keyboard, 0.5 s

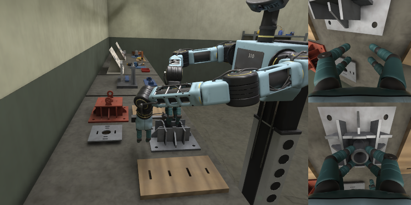R 99 400 840, 2 100 -4, 12 -4 -99, 21, tips 20 -17 131, 19 20 131, -19 17 131, -19 -16 130. L -35 426 748, -6 90 43, 13 44 -89, 41, tips 19 29 131, 19 -29 131, -19 -29 131, -19 29 131. Base. Camera 498, 1 35 94, 100 -3 0

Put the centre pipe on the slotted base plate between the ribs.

R> a2 r13 w1 z25 thumb -1 -13 -1 index 0 12 -2 middle 0 16 0 ring 0 -16 0
